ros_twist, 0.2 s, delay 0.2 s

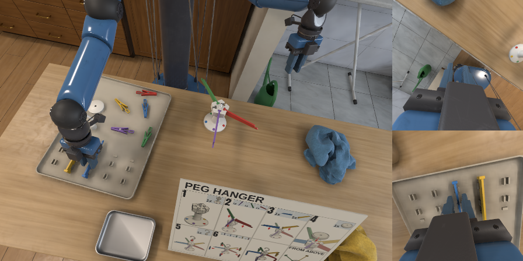R 570 -429 856, 22 -12 -97, -48 -88 0, 22. L 416 320 992, 25 0 -97, 0 -100 0, 24. Camera 852 -205 1556, -41 19 -89, 24 97 9

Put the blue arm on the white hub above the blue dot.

right_twist: {linear: {x: 0.002, y: 0.000, z: 0.003}, angular: {x: 0.00, y: 0.00, z: 0.00}}
right_gripper: {position: 0.000}
left_twist: {linear: {x: 0.000, y: 0.000, z: 0.000}, angular: {x: 0.00, y: 0.00, z: 0.00}}
left_gripper: {position: 0.024}
